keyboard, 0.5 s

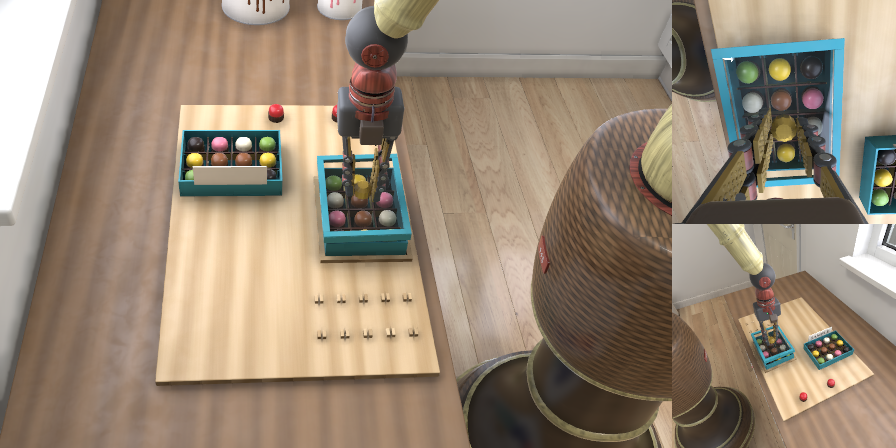R 102 844 862, 3 100 3, -100 3 -4, 27. Base. Camera 1722, 5 74 67, 100 -7 0

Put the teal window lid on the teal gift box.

> f10 w2 x5
